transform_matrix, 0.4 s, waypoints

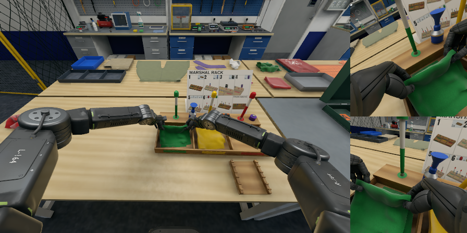R 601 -62 72, -10 55 -83, 99 -3 -14, 0, tips 13 35 104, 17 47 106, 3 48 105, -10 42 102, -23 44 92. L 597 67 76, -14 -28 -95, -99 4 14, 0, tips 14 -36 102, 18 -49 105, 3 -49 104, -11 -45 102, -24 -46 92. Base. Head 0 45. Camera 136 0 636, 70 0 -71, 0 -100 0
right matrix: 0.104 0.989 -0.101 0.601 0.837 -0.033 0.546 -0.062 0.537 -0.141 -0.832 0.072; gripper: 0.000; thumb: 0.013 0.035 0.104; index: 0.017 0.047 0.106; middle: 0.003 0.048 0.105; ring: -0.010 0.042 0.102; little: -0.023 0.044 0.092
left matrix: 0.004 -0.989 -0.145 0.597 -0.960 0.037 -0.277 0.067 0.280 0.140 -0.950 0.076; gripper: 0.000; thumb: 0.014 -0.036 0.102; index: 0.018 -0.049 0.105; middle: 0.003 -0.049 0.104; ring: -0.011 -0.045 0.102; little: -0.024 -0.046 0.092
base: 0.000 0.000 0.000
head: -0.001 0.786

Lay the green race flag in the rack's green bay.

right matrix: 0.105 0.989 -0.103 0.607 0.853 -0.037 0.521 -0.062 0.511 -0.143 -0.847 0.070; thumb: 0.013 0.044 0.100; index: 0.017 0.040 0.103; middle: 0.003 0.046 0.104; little: -0.023 0.045 0.092
left matrix: 0.004 -0.989 -0.147 0.609 -0.964 0.035 -0.262 0.067 0.264 0.143 -0.954 0.072; thumb: 0.014 -0.041 0.100; index: 0.018 -0.044 0.104; middle: 0.003 -0.048 0.104
base: 0.000 -0.001 0.000
